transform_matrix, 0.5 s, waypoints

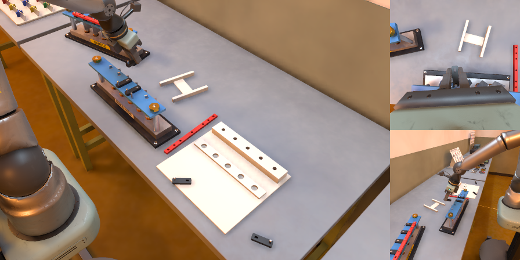R 495 259 152, 37 5 -93, 14 -99 0, 15. Camera 24 -569 782, 46 52 -72, 75 -66 -1
matrix: 0.918 0.139 0.370 0.495 0.128 -0.990 0.053 0.259 0.374 -0.002 -0.927 0.152; gripper: 0.015

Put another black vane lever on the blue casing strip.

matrix: 0.926 0.010 0.377 0.427 0.008 -1.000 0.007 0.313 0.377 -0.003 -0.926 0.151; gripper: 0.000
